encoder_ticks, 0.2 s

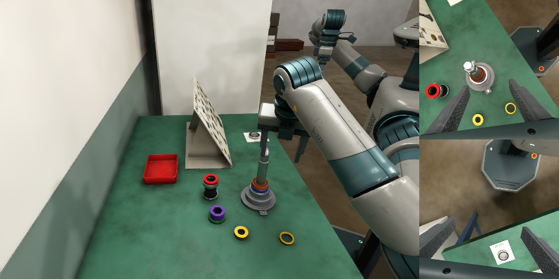R joints 118 38 -68 130 -47 103 -78, 339 -155 273, 0 0 -100, 0 100 0, 128. L joints 134 85 -98 119 128 -102 143, 381 408 238, 5 -38 -92, -99 -14 0, 77. Torso joints 604. Base. Camera 321 998 616, 36 -78 -51, -90 -43 1
3389,2477,1276,3531,1516,3216,1162,128,3571,3018,936,3400,3503,893,3671,77,604,0,0,2048

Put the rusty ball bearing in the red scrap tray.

3388,2477,1276,3533,1515,3214,1163,128,3579,2942,877,3391,3495,979,3691,77,606,0,0,2048
